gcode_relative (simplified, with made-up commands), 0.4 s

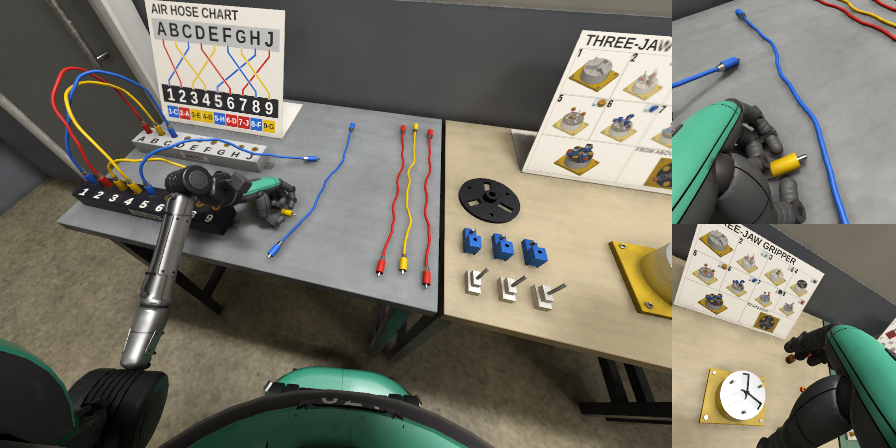R 296 -501 422, 1 0 -100, 86 -51 1, 96, tips 15 -12 123, 21 106 124, 4 106 125, -13 107 122, -28 104 102. L 476 152 -3, -15 -43 -89, -94 33 0, 14, tips 17 -27 106, 17 -67 108, 7 -44 73, -10 -40 66, -21 -39 60. Base. Head 5 48. Camera 127 6 474, 57 6 -82, 8 -100 -1

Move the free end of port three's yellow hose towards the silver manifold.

T2 G91 G1 X0.0 Y0.0 Z0.0 A0.0 B0.0 C0.0 S9.3
T2 M100 (thumb) 0.1 -5.7 -0.1
T2 M100 (index) -0.1 5.5 -0.2
T2 M100 (middle) -1.0 -0.1 1.0
